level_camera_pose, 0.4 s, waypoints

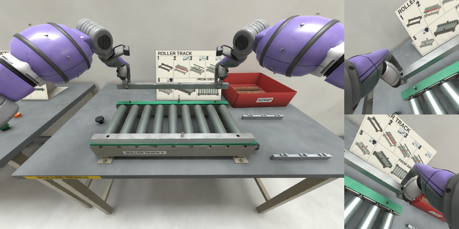R 214 229 509, 0 100 0, -1 0 100, 7, tips 16 31 124, 15 61 125, 7 45 63, -10 43 55. L -208 228 507, 0 100 0, 1 0 -100, 7, tips 15 -30 124, 15 -61 125, 7 -45 62, -10 -43 56. Base. Head 0 39. Camera 1203, 0 63 78, 100 0 0
R553557377500600500499500600007t500500500i500500500m500500500r500500500 L448557377500600500501500400007t500500500i500500500m500500500r500500500 B500500500 E500500

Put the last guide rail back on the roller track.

R553559371500600500500500600000t504529488i505471486 L448559371500600500501500400000t504470487i506530486
